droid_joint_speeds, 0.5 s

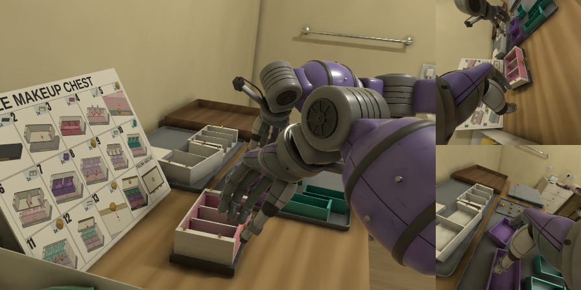R joints 110 21 -73 68 38 -115 138, 651 -216 98, 27 -4 -96, -16 -99 -1, 96, tips 15 -12 123, 21 106 124, 4 107 125, -12 107 121. L joints 89 52 -44 106 70 -69 -31, 587 198 136, 38 18 -91, -42 91 0, 36, tips 15 -21 124, 21 -73 125, 4 -72 125, -13 -72 121. Torso joints 331. Base. Camera 492 728 426, 24 -92 -32, -95 -28 9

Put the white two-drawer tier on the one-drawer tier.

[0.00, 0.03, 0.01, 0.06, 0.01, -0.03, 0.02, 0.00, 0.000, 0.000, 0.000, 0.000, 0.000, 0.000, 0.000, 0.000, 0.000, 0.000, 0.000, 0.000, -0.01, 0.03, 0.01, 0.05, 0.00, 0.00, 0.02, 0.62, 0.000, 0.000, 0.000, 0.000, 0.000, 0.000, 0.000, 0.000, 0.000, 0.000, 0.000, 0.000, 0.000, 0.218, 0.000, 0.000]
